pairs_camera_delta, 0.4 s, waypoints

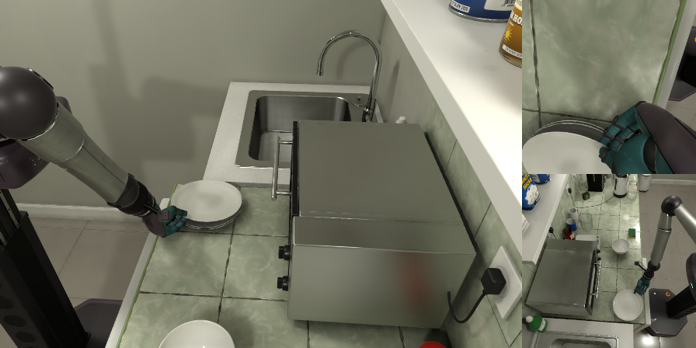R -208 110 1091, 54 -17 83, -23 92 33, 0, tips 16 43 122, 22 56 125, 4 57 125, -12 54 120, -28 54 109. Camera 820, 0 -78 -62

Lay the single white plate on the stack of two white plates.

position x=+2 y=+3 z=+4 rotation rx=-15.5 ry=-6.6 rz=+8.8 thumb thumb_x=+1 thumb_y=+25 thumb_z=-14 index index_x=-2 index_y=-18 index_z=-8 middle middle_x=+1 middle_y=-9 middle_z=-4 ring ring_x=+0 ring_y=-1 ring_z=+0 little little_x=+1 little_y=-1 little_z=+0
